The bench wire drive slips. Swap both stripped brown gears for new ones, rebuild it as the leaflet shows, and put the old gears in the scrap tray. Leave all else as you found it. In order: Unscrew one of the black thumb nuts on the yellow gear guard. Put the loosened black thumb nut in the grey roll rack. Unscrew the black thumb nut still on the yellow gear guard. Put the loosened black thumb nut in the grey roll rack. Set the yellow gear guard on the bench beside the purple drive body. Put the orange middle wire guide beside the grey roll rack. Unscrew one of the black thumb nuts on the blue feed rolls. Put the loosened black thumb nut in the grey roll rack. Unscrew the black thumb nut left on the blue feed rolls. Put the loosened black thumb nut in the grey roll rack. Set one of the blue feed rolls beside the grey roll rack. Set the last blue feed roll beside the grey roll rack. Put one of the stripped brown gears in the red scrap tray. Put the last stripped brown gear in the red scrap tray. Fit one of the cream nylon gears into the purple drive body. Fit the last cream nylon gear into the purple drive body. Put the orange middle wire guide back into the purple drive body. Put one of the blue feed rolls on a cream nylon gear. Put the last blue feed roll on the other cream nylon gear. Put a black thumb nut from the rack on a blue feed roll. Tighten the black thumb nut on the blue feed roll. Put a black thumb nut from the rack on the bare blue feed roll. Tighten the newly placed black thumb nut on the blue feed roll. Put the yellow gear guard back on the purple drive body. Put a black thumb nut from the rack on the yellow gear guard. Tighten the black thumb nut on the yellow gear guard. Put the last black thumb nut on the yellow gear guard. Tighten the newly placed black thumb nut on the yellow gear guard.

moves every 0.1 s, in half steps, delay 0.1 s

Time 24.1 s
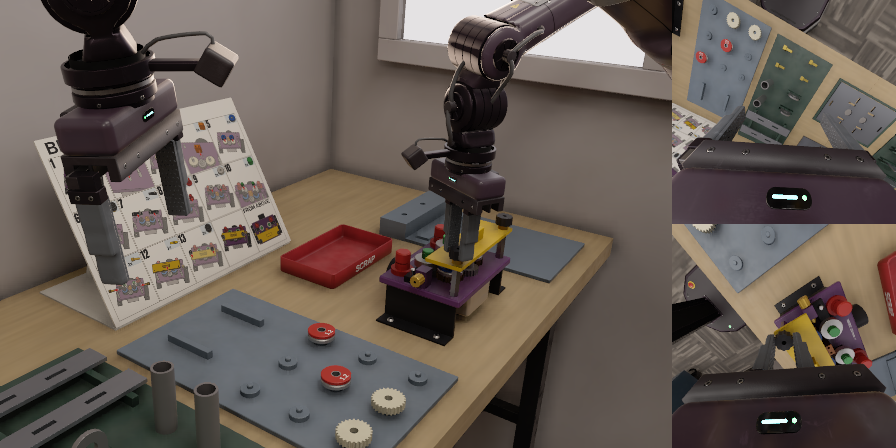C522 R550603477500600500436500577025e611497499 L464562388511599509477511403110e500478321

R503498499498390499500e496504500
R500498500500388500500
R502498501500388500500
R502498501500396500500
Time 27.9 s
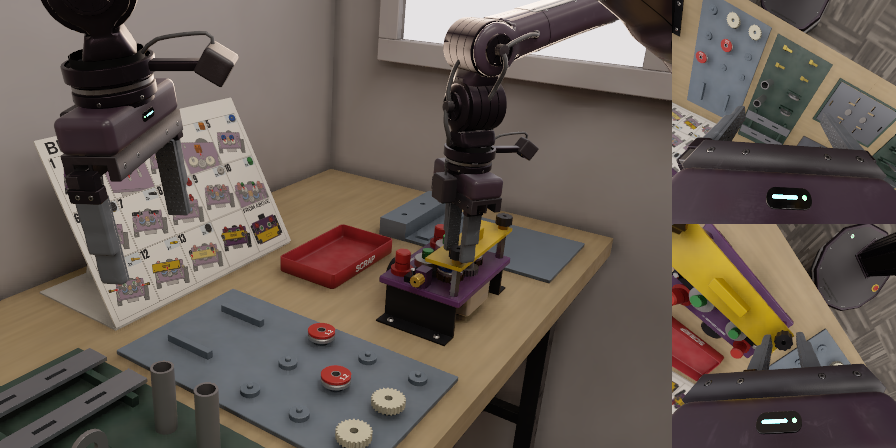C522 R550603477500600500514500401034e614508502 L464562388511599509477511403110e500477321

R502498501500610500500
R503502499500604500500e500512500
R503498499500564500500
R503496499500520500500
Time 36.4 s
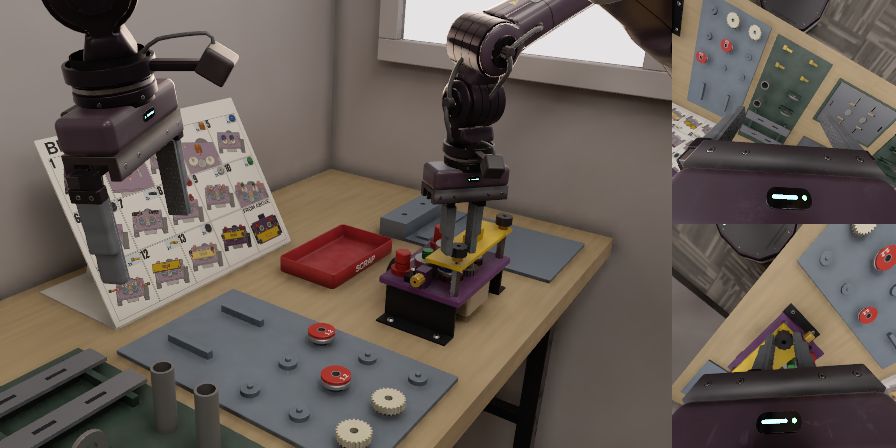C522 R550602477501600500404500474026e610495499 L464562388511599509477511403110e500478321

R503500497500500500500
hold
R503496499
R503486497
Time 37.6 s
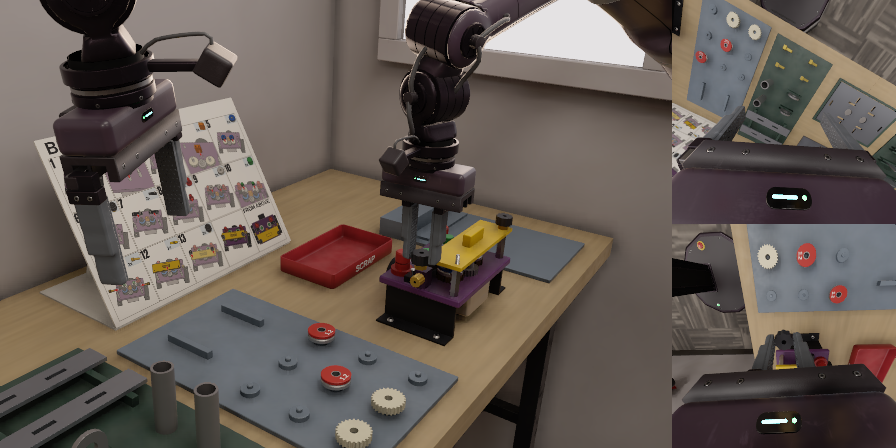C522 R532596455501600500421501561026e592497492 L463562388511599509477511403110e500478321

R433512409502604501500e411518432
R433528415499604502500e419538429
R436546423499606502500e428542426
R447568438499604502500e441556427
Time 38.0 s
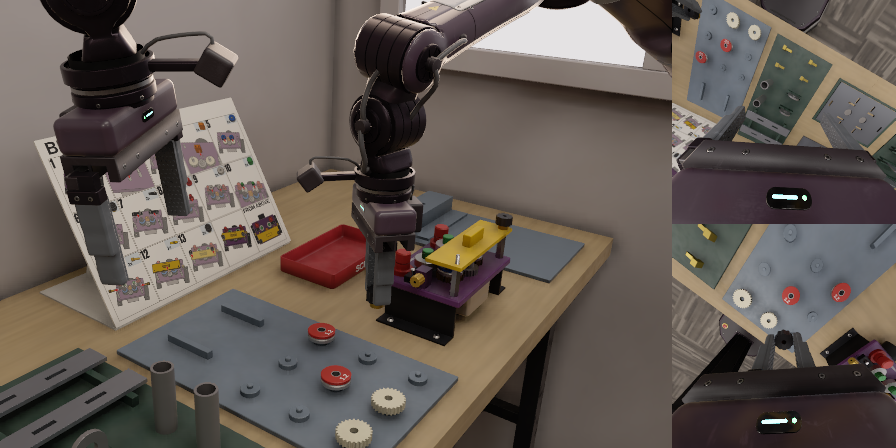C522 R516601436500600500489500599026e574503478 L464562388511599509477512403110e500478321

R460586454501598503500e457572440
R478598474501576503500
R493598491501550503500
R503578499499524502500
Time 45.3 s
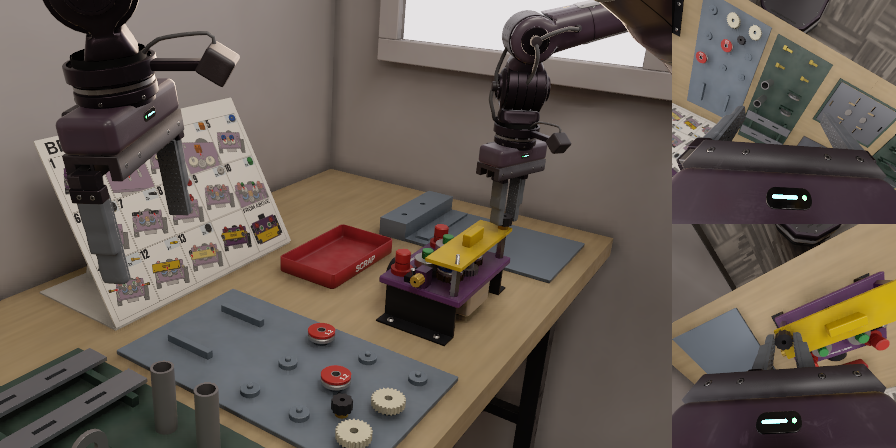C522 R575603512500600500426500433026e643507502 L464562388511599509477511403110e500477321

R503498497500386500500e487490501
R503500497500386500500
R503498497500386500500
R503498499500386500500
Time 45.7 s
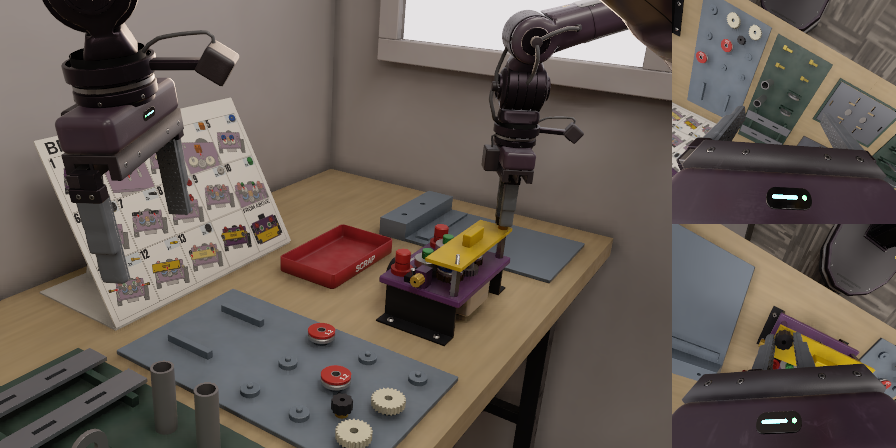C522 R575603512500600500506500400026e643506502 L464562388511599509477511403110e500477321

R503498499500386500500e487488501
R503498499500386500500
R503498499500386500500
R503498499500386500500
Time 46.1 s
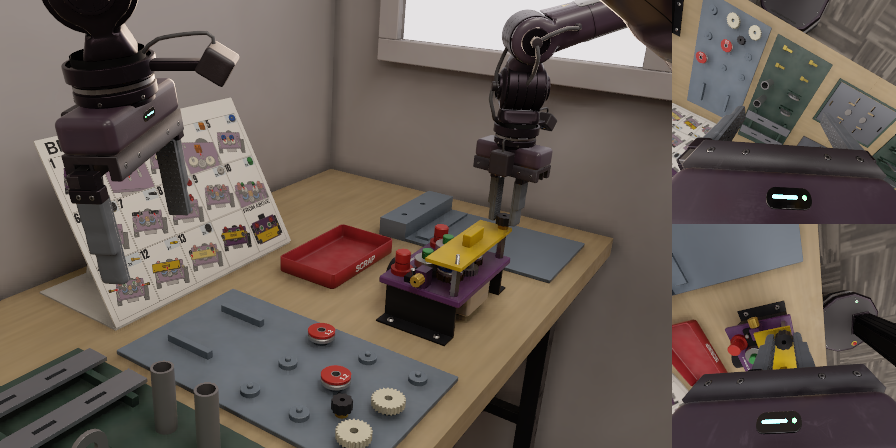C522 R575603512500600500580500441026e642504502 L464562388511599509477511403110e500477321

R503498499500384500500
R502498501500384500500
R503498499500386500500e493506501
R501498498502386501500
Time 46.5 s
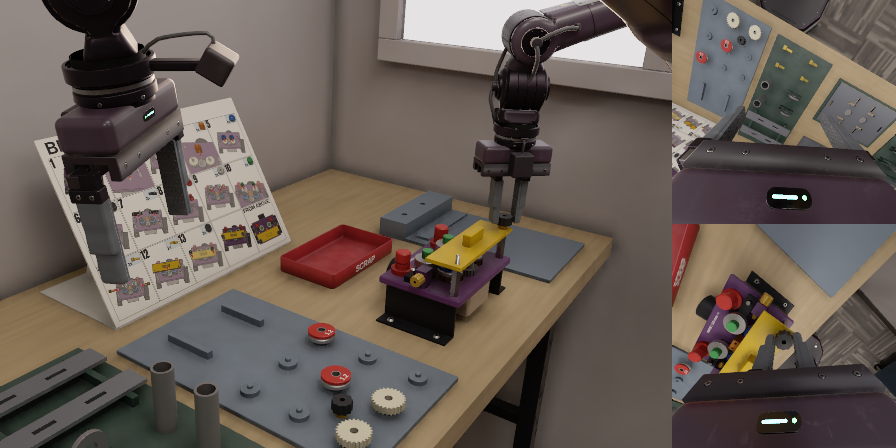C522 R575603512500600499597500525026e642503502 L464562388511599509477511403110e500477321

R500498500502386501500
R500498500500386500500
R503498499500386500500
R503500499500386500500
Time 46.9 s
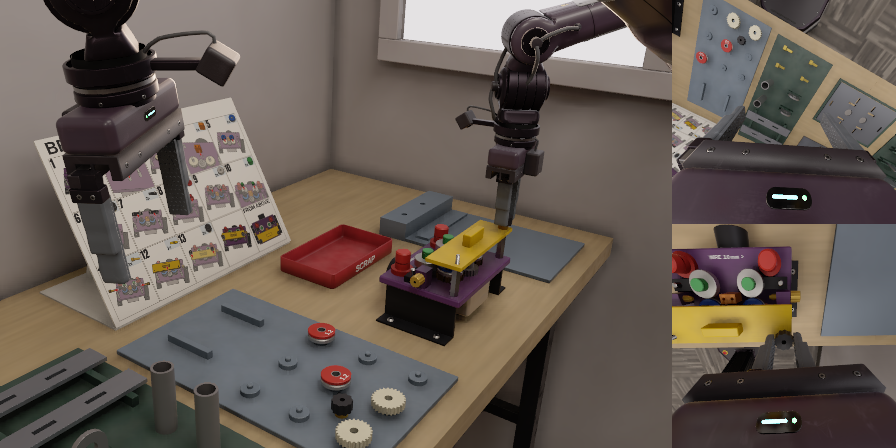C522 R575603512500600500542500591026e642504502 L464562388511599509477511403110e500477321

R501500498500386500500
R501498498500384500500e499508502
R501498498500384500500
R501498498500386500500
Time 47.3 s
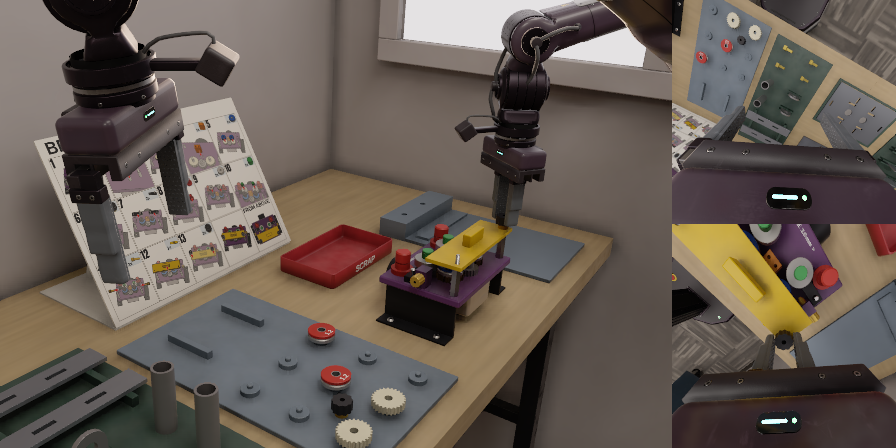C522 R575603512500600500456500590026e642504502 L464562388511599509477511403110e500477321

R499498497500386500500
R499498497500394500500
R499498497500434500500
hold
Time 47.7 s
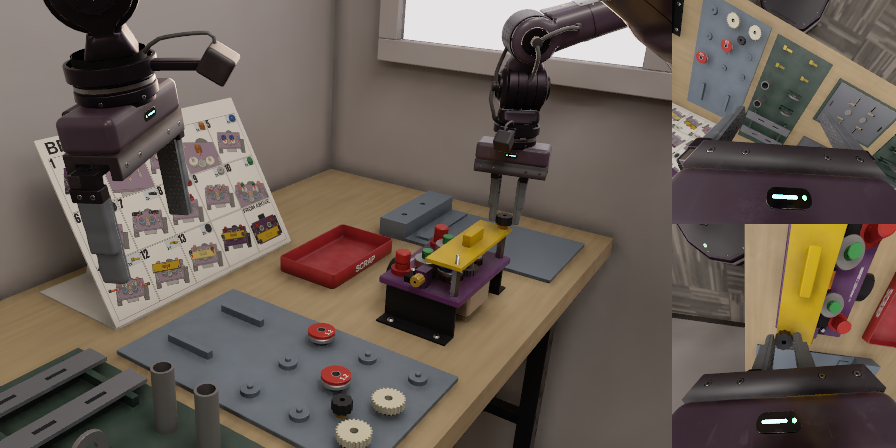C522 R575603512500600501405500531026e642504502 L464562388511599509477511403110e500477321

hold
R501498496500500500500
hold
R501498496500500500514
R501498498500502500508
R501498498500504500500
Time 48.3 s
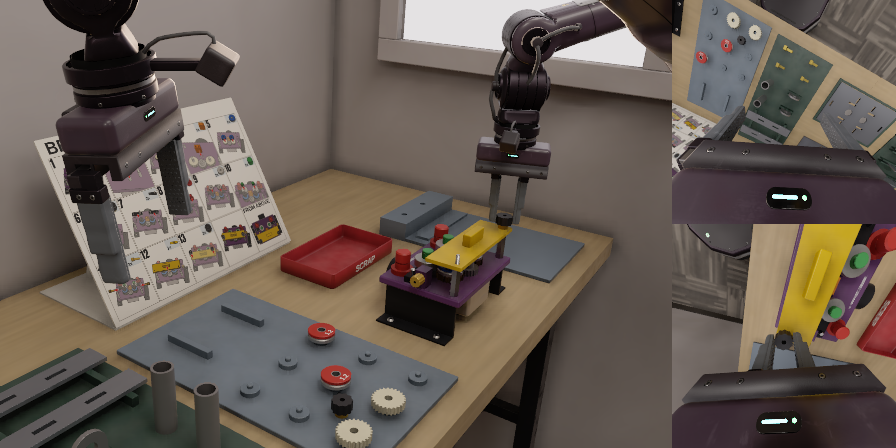C522 R575603512500600501404500527026e642504502 L464562388511599509477511403110e500477321

R501498498500508500500
R501498498500520500500
R503498497500556500500e491496501
R503498497500592500500
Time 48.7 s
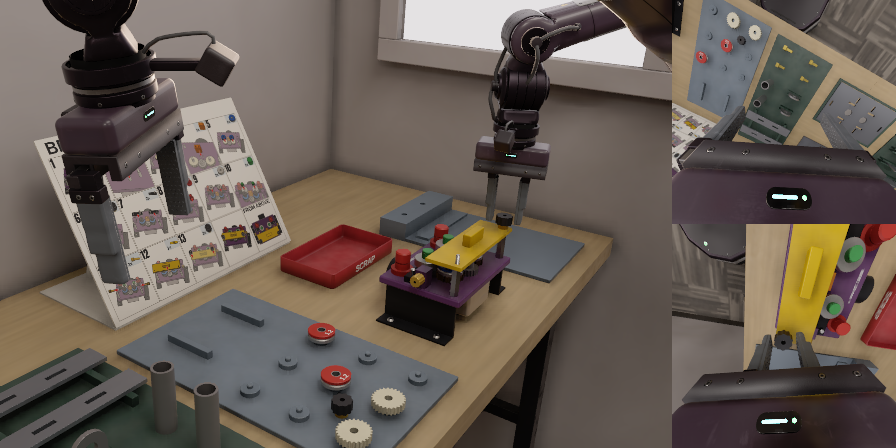C522 R575603512500600500412500548034e642504502 L464562388511599509477511403110e500477321

R501498496500608500500
R503500497500612500500
R501500498500610500500
R501498498500610500500
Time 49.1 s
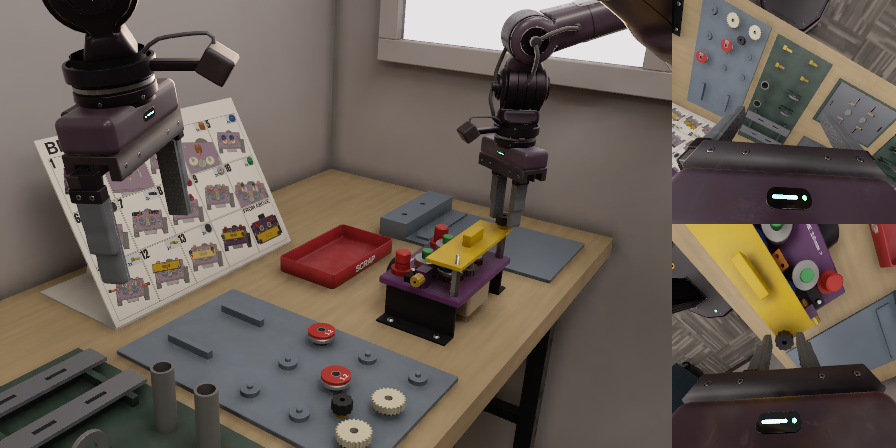C522 R575603512500600500467500594034e642505502 L464562388511599509477511403110e500477321

R501498498502612501500e497502501
R501498498502612501500
R501496498500610500500
R501498498500610500500
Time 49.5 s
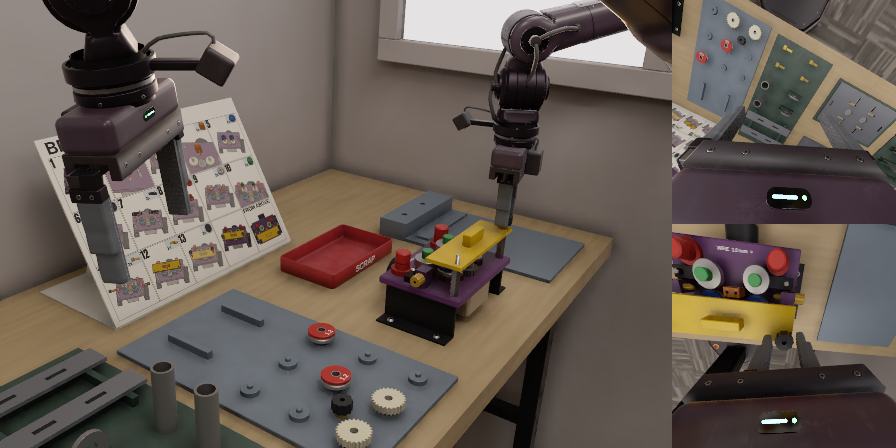C522 R575603512500600500550500586034e643507502 L464562388511599509477511403110e500477321

R501498496500612500500e497502501
R503498497500612500500
R503498499500610500500
R503498499500610500500
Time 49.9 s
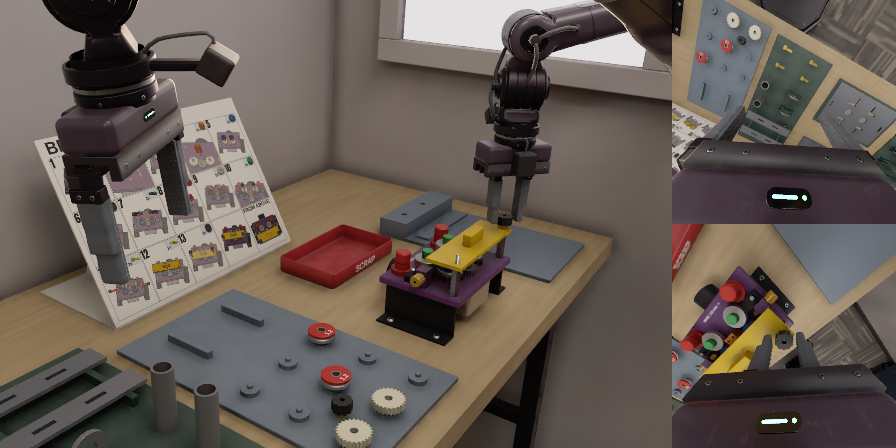C522 R575603512500600500598500518034e644508502 L464562388511599509477511403110e500477321

R501498498500612500500e491502501
R499498497500612500500
R501498498500610500500
R501498498500610500500
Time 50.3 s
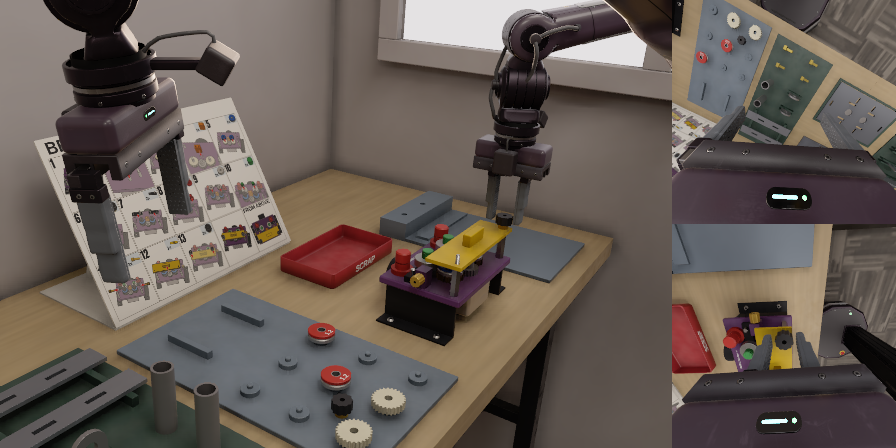C522 R575603512500600500571500430034e644510502 L464562388511599509477511403110e500477321

R501498498500612500500
R503500497501612498500e493502501
R503500499500610500500
R501498498500610500500
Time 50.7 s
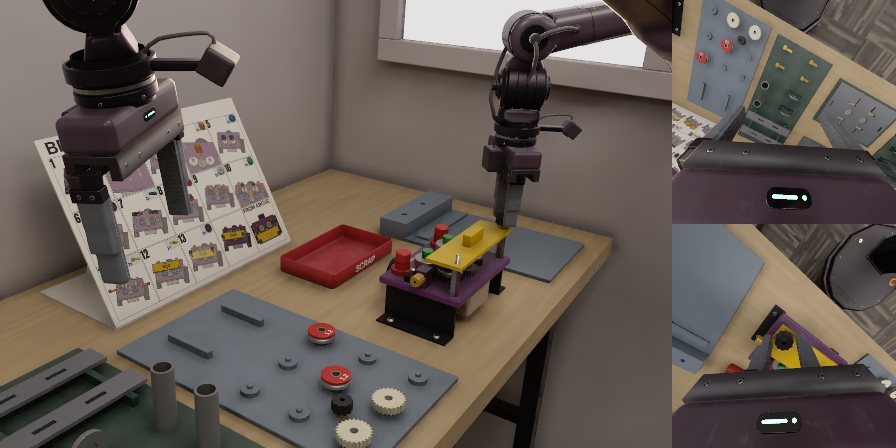C522 R575603512500600500503500400034e644511502 L464562388511599509477511403110e500477321

R501498496500612500500
R501498496500610500500e495502502
R503498497500610500500
R503498499500604500500
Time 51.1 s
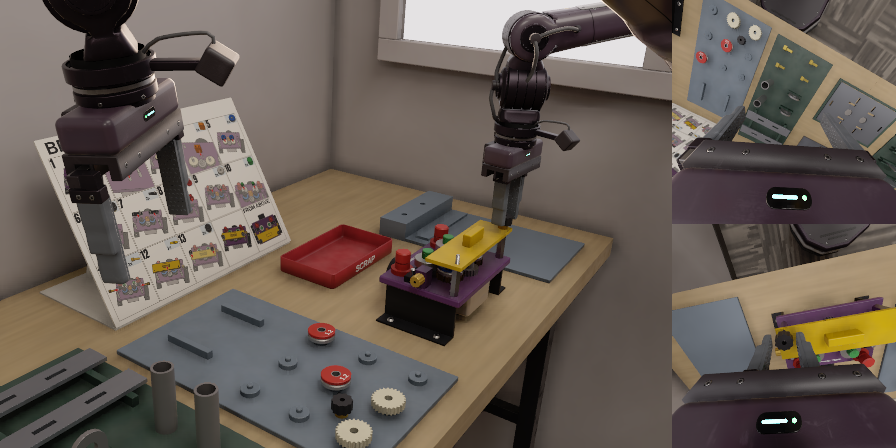C522 R575603512500600500427500432034e645512502 L464562388511599509477511403110e500477321

R503498499500564500500
hold
R501498498500502500500
hold
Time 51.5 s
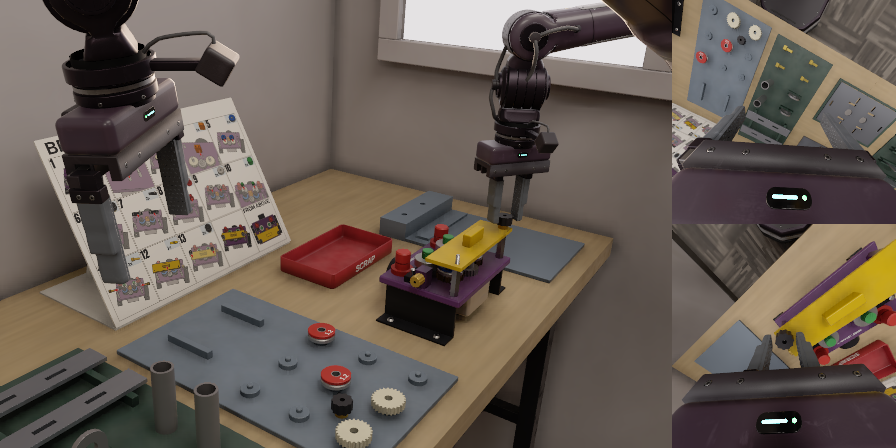C522 R575603512500600500406500465034e645513502 L464562388511599509477511403110e500477321

R501500496500500500486
R501500496500498500500
R501498498500496500500
R501498498500492500500
R501500498500482500500
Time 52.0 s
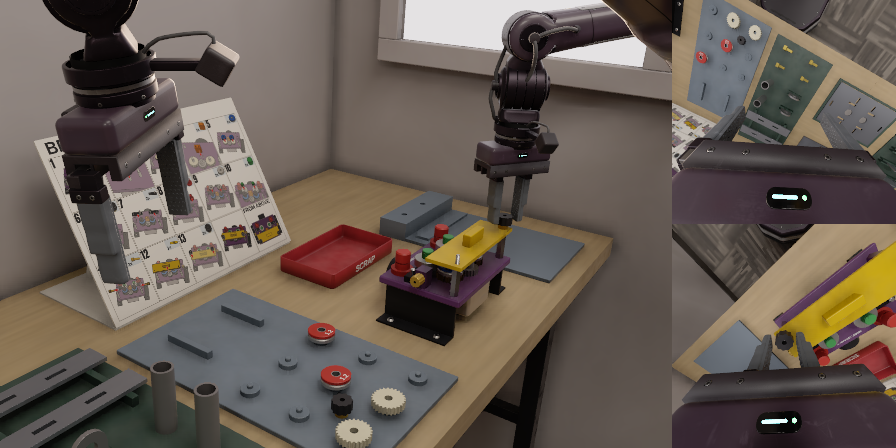C522 R575603512500600500407500464034e645513502 L464562388511599509477511403110e500477321

R501500498500446500500e493492501
R501498498499408502500
R501496496499392502500
R501498496502390501500
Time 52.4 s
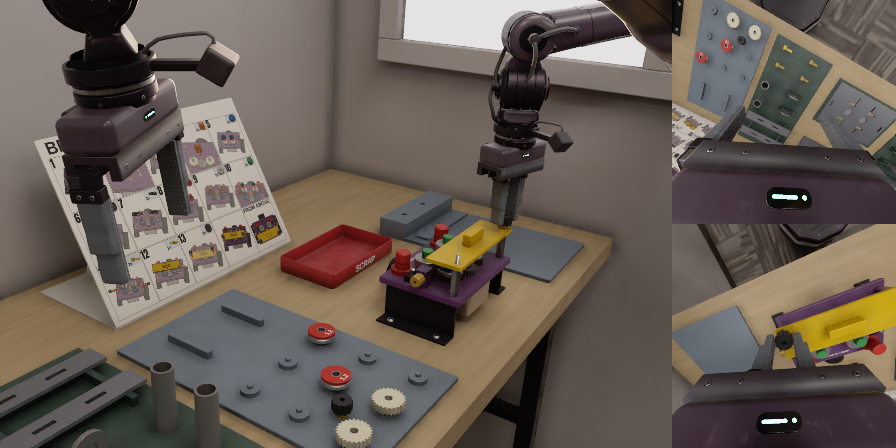C522 R575603512500600500429500429026e644512502 L464562388511599509477511403110e500477321

R501498496502388501500e493492501
R501498498500388500500
R501498498500388500500
R501498498500388500500
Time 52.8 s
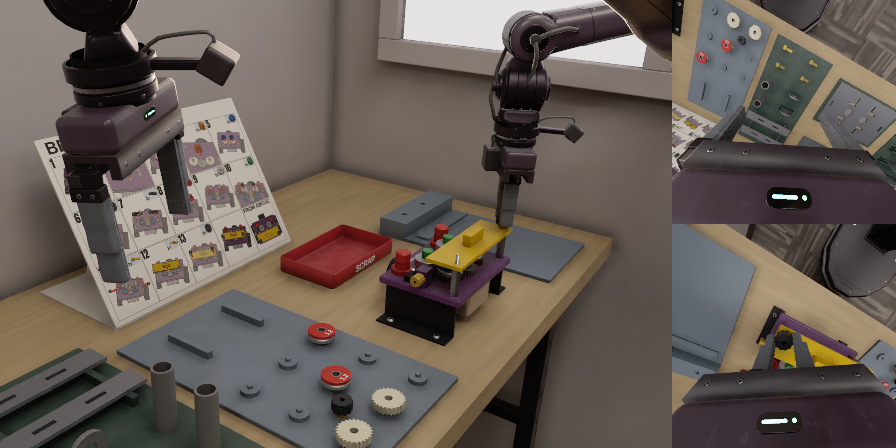C522 R575603512500600500507500400025e644511502 L464562388511599509477511403110e500477321

R501498498500390500500e491490501
R501498498500390500500
R503496499500388500500
R503496499500388500500
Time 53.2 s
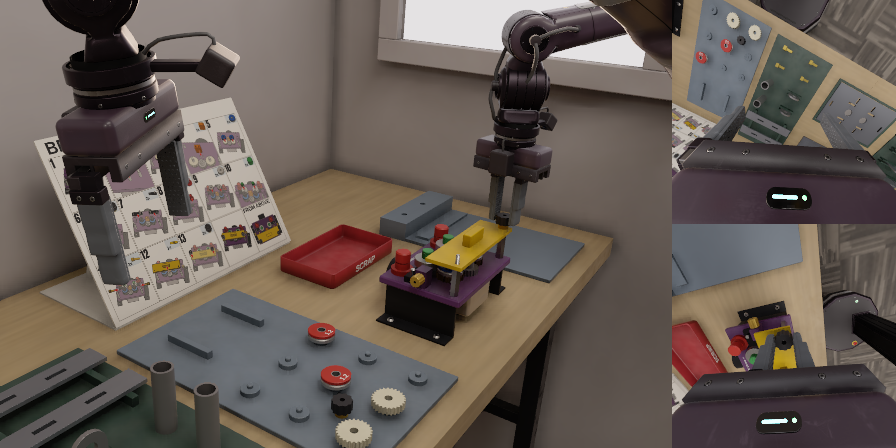C522 R575603512500600500580500440025e644510502 L464562388511599509477511403110e500478321

R503496499500390500500
R503496499500388500500e488490502
R503496499500388500500
R503496497502388501500
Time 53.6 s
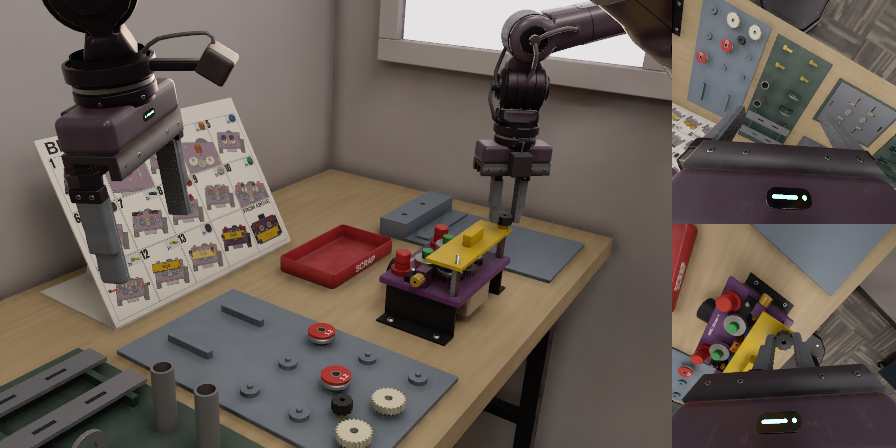C522 R575603512500600499598500522025e644509502 L464562388511599509477511403110e500477321

R503496497502390501500e489490500
R501496498500390500500
R501496498500388500500
R501496498500388500500
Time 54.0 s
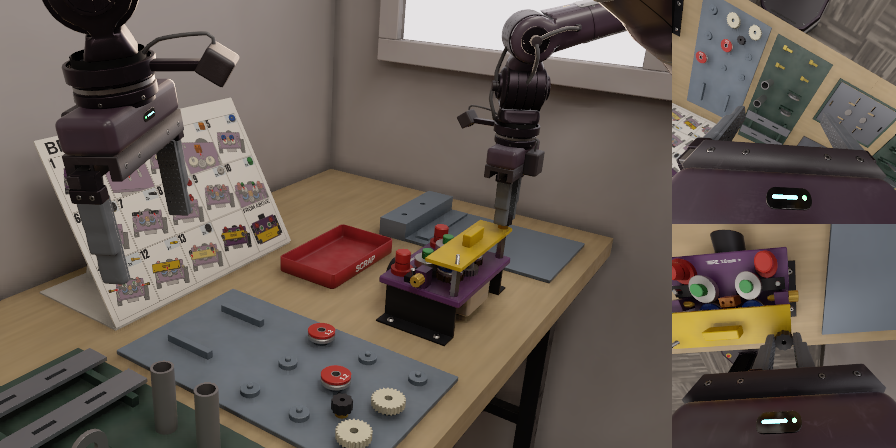C522 R575603512500600500547500588025e643507502 L464562388511599509477511403110e500477321

R501496498500390500500
R501498496500390500500e487488501
R501496496500388500500
R501496496500388500500
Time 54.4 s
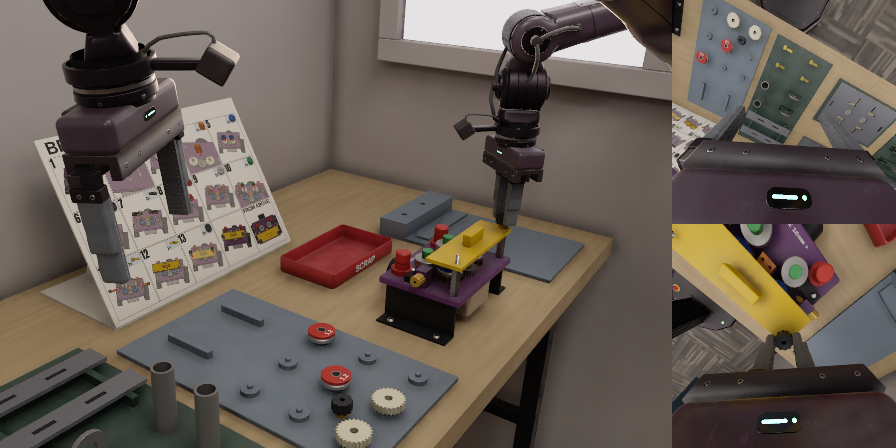C522 R575603512500600500464500593025e643505502 L464562388511599509477511403110e500477321

R501496496500388500500
R503496497500396500500
R503496497500436500500e489488500
hold
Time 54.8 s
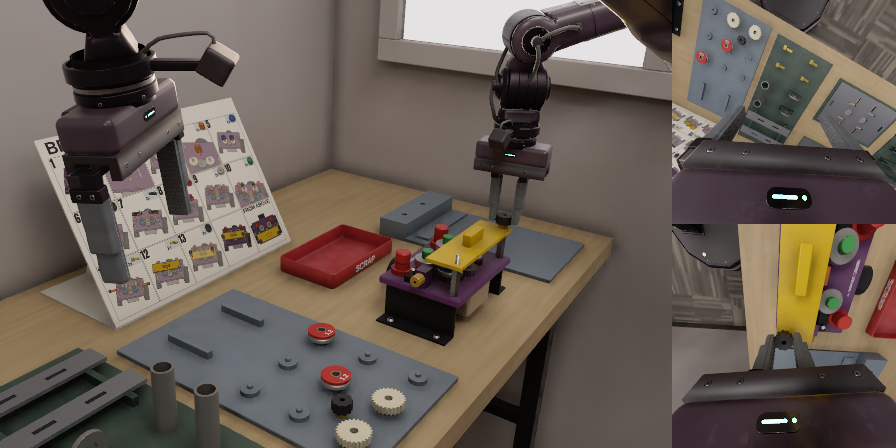C522 R575603512500600500407500536025e643504502 L464562388511599509477511403110e500477321

hold
R503496497500500500500
hold
R503496497500500500515
R501496496500502500509
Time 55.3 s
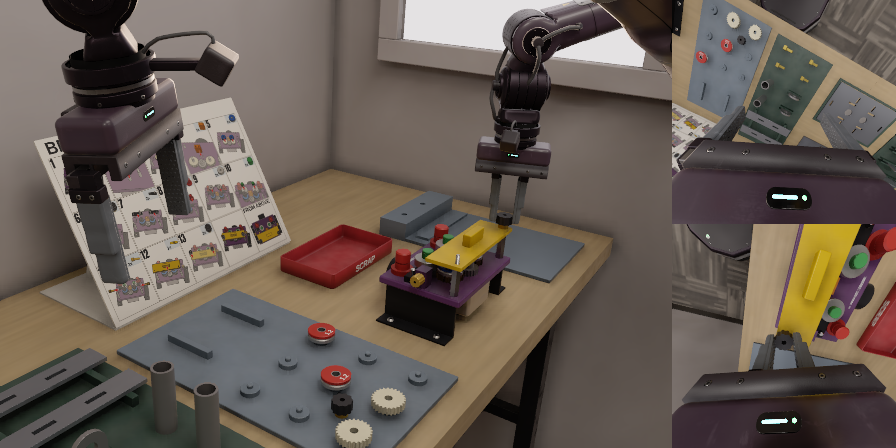C522 R575603512500600500404500527025e642503502 L464562388511599509477511403110e500477321

R501496496500504500500
R501496496500508500500
R501498498500518500500
R501500498500556500500
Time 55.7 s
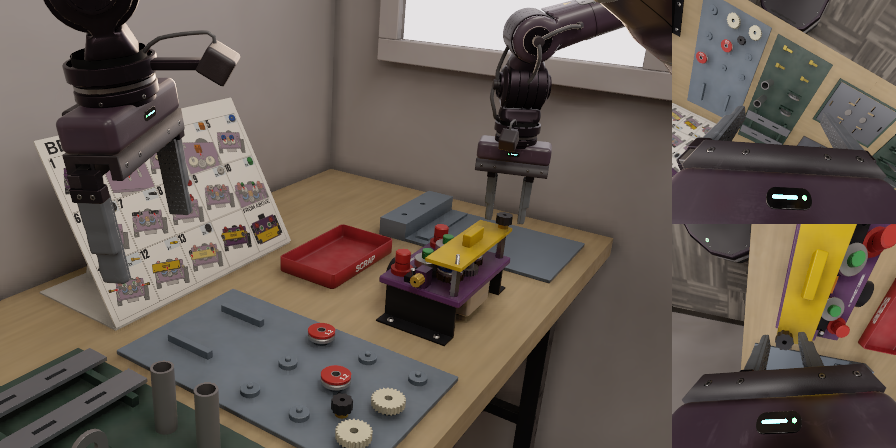C522 R575603512500600500405500532036e642503502 L464562388511599509477511403110e500477321

R501500498500592500500
R502498501500608500500
R503498499500612500500
R501498498500612500500e488502502
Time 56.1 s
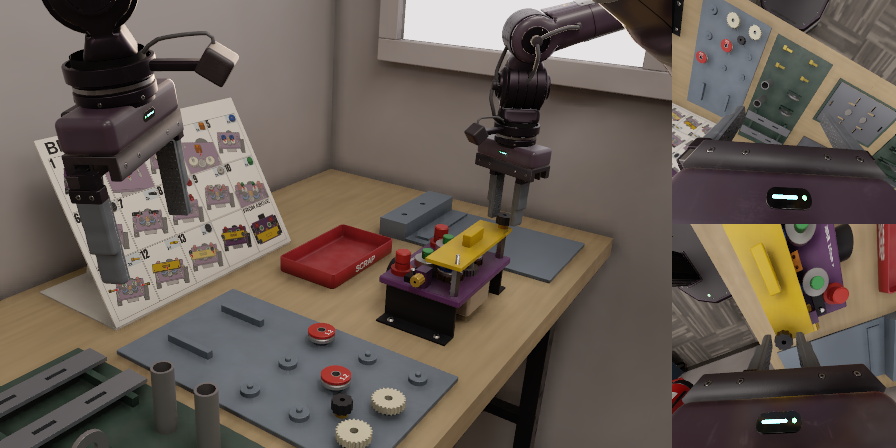C522 R575603512500600500448500585034e643505502 L464562388511599509477511403110e500477321

R501498498500610500500
R501496498500610500500
R503498497501610498500
R503498499500612500500
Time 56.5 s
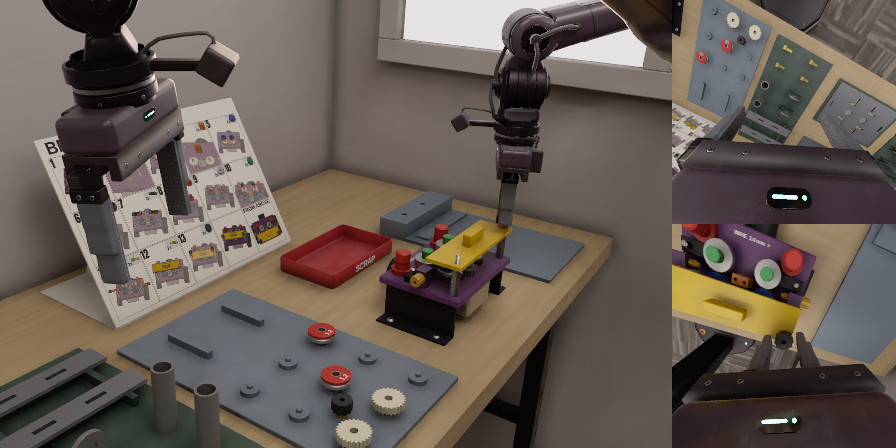C522 R575603512500600500530500595034e643506502 L464562388511599509477511403110e500477321

R501498498500612500500e497500501
R503498497500612500500
R500496496500610500500
R501498496501610498500
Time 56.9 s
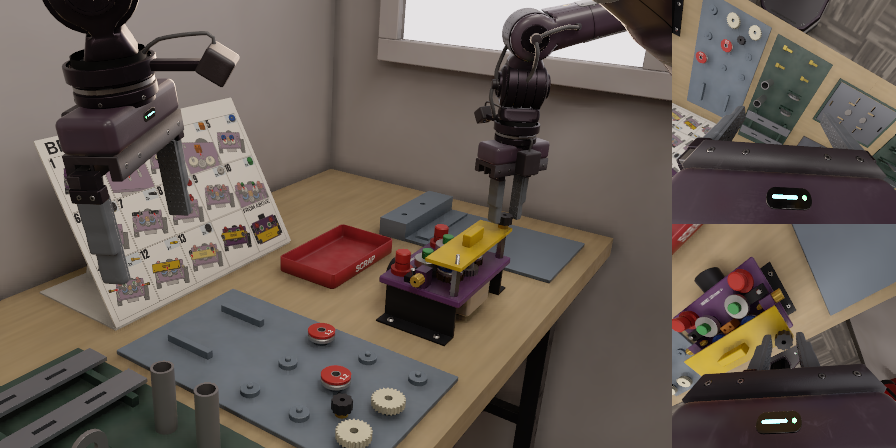C522 R575603512500600499596500529034e644508502 L464562388511599509477511403110e500477321

R501498498501612498500
R501500498500612500500e491502501
R503498499500610500500
R501498498500610500500
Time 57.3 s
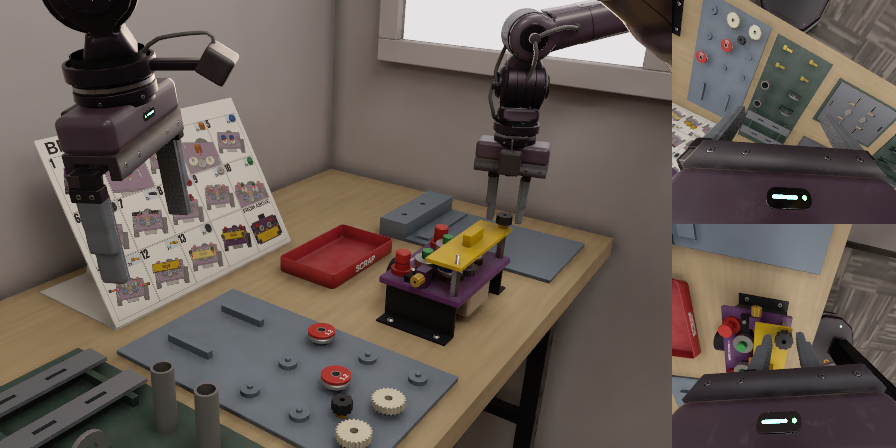C522 R575603512500600499590500456034e644509502 L464562388511599509477511403110e500477321

R501498496500612500500
R501498496500612500500
R501500496500610500500e493500501 Le499500508
R501500498500610500500
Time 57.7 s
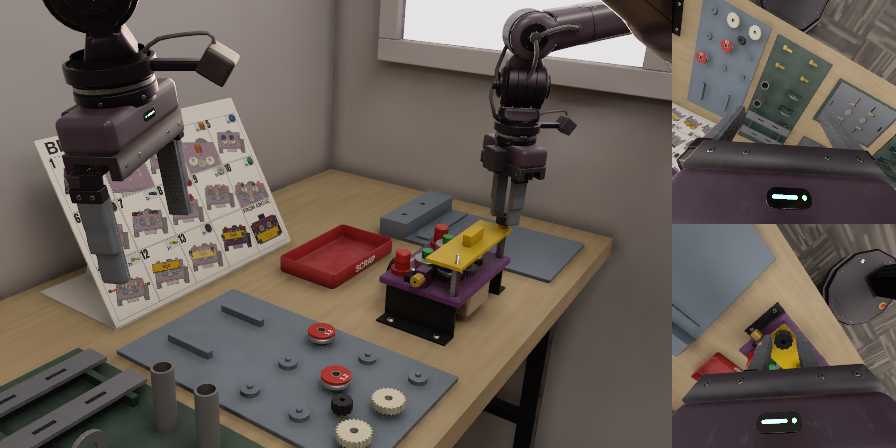C522 R575603512500600499525499403034e645511502 L464562388511599509477511403110e500477321

R501498498500612500500
R503498497501612498500
R503498499500610500500
R503498499500610500500e495502502
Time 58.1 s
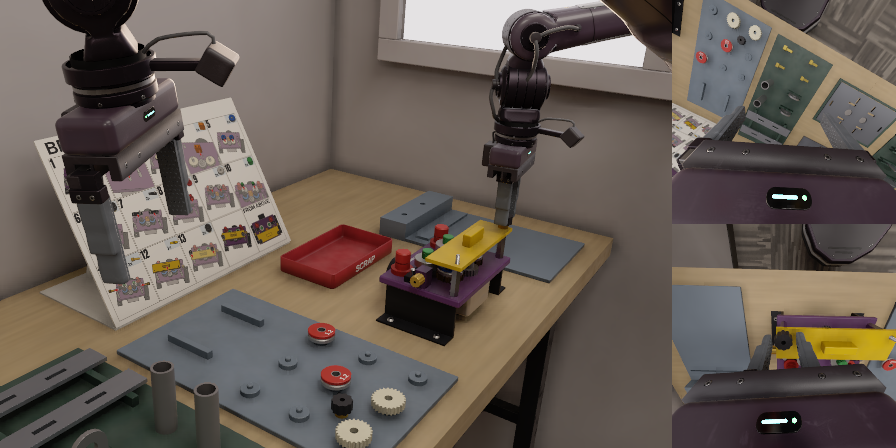C522 R575603512500600500443500418034e645512502 L464562388511599509477511403110e500477321

R503498499500604500500
R501498498500564500500
hold
hold
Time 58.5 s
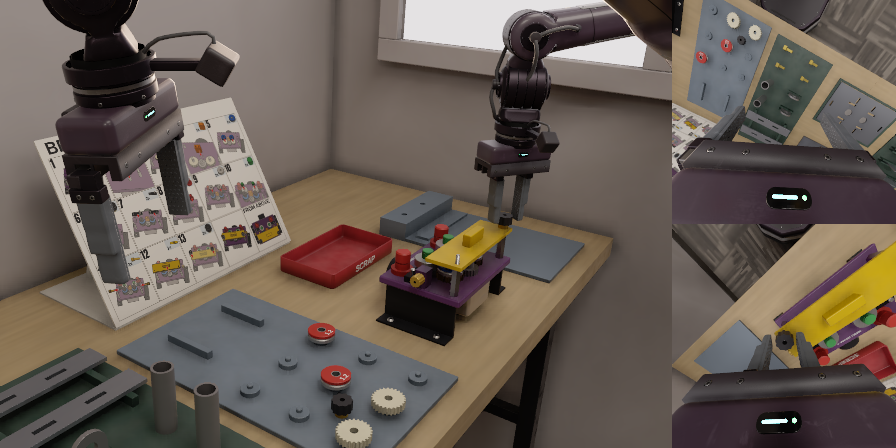C522 R575603512500600500406500465034e645512502 L464562388511599509477511403110e500477321

R501498498500500500500
hold
R501500498500500500486
R501500498500498500500
R503498499500496500500
R503498499502492501500
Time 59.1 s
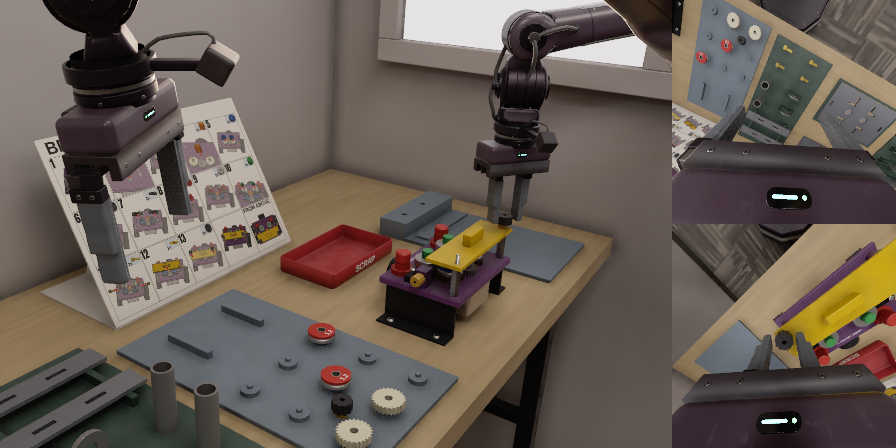C522 R575603512500600500406500465034e645512502 L464562388511599509477511403110e500477321

R501498496502482501500
R503498497500446500500
R503498499500408500500e490492503 Le499502508
R501498498500392500500
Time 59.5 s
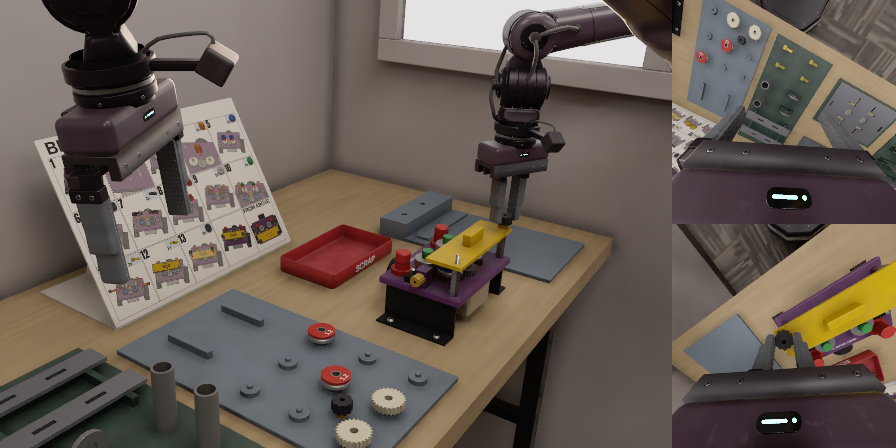C522 R575603512500600500416500445026e645512502 L464562388511599509477511403110e500477321

R501498496500388500500
R501498496500388500500
R501498496500388500500
R501500496500388500500e490492503
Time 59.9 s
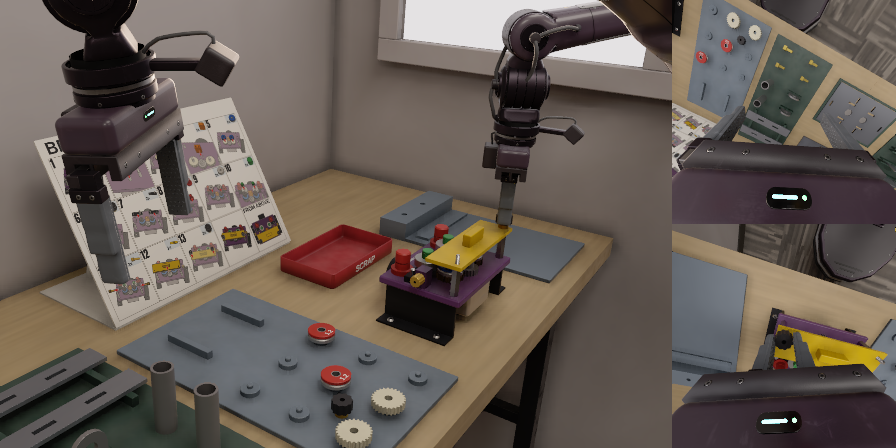C522 R575603512500600500486500401026e645511502 L464562388511599509477511403110e500477321

R501500496500388500500
R503500497500390500500
R503500497500388500500e491492501
R503500499500388500500
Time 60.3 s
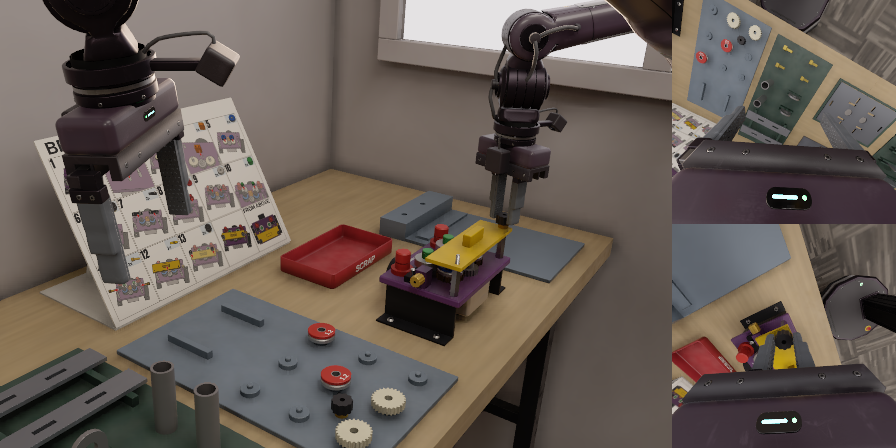C522 R575603512500600500566500424026e644510502 L464562388511599509477511403110e500477321

R503498499500388500500
R501498498500390500500
R501498498500390500500
R501498498500388500500e487488501
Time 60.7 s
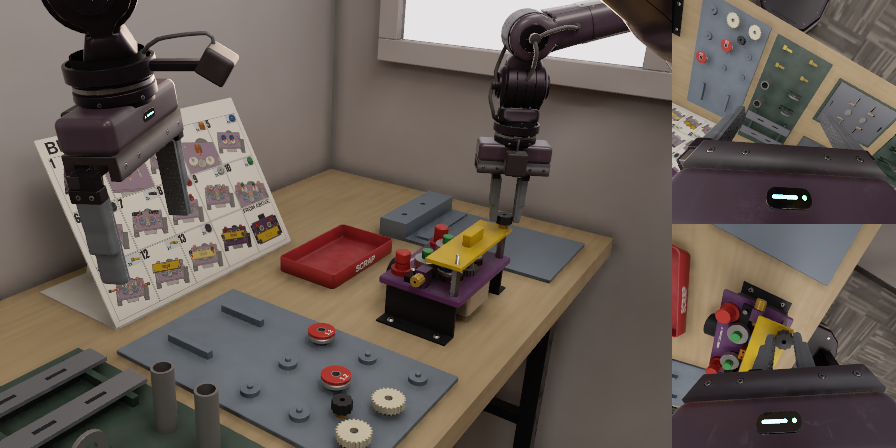C522 R575603512500600500600500500026e644509502 L464562388511599509477511403110e500477321

R501498498500388500500
R499498497500390500500
R499498497500390500500
R499498497500388500500e493488501
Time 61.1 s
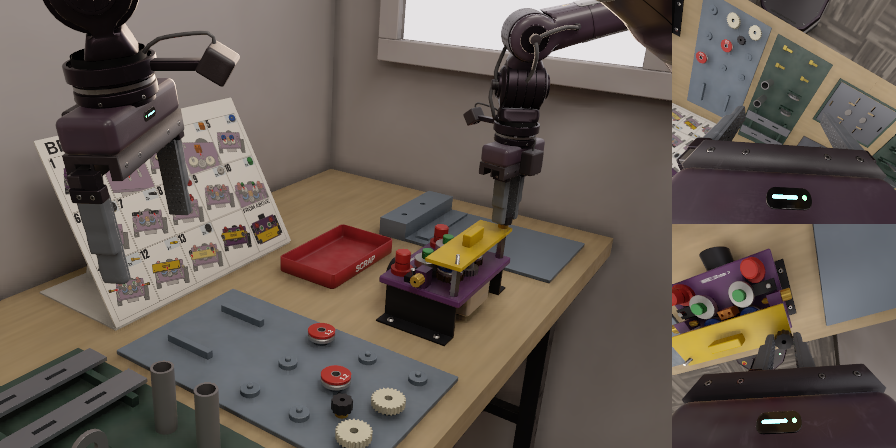C522 R575603512501600500565500576026e643507502 L464562388511599509477511403110e500477321

R499498497500388500500
R501498498499388502500
R501498498499388502500
R501496498500388500500e491490501
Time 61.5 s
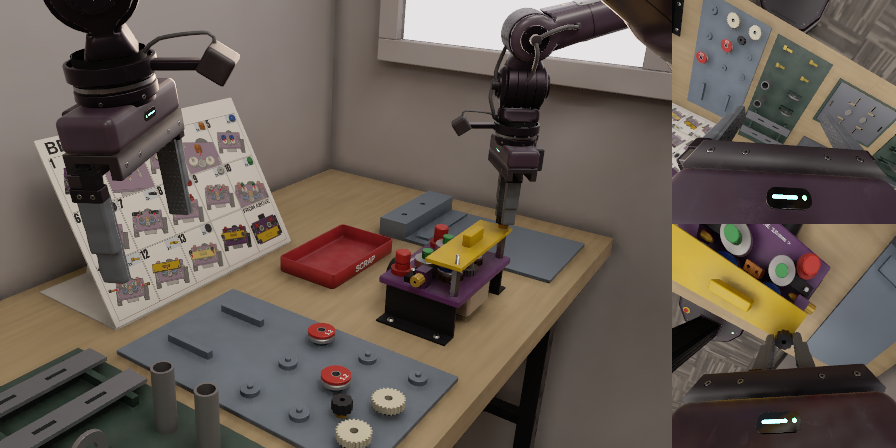C522 R575603512500600500485500599026e643506502 L464562388511599509477511403110e500477321

R501496498500390500500
R501496498500390500500
R501498498500396500500
R501498498500436500500e487492501
